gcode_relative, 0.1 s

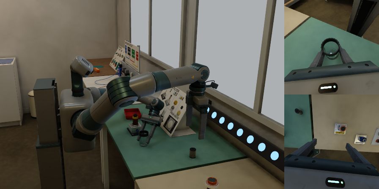R 540 -481 338, 0 0 -100, 0 -100 0, 128. L 434 40 39, -50 -50 -71, -72 70 0, 56. Base. Camera 39 -1575 890, 22 92 -31, 97 -23 0

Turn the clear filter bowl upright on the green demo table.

T2 G91 G1 X0.2 Y0.0 Z3.2 A0.4 B-0.3 C0.0 S46.6
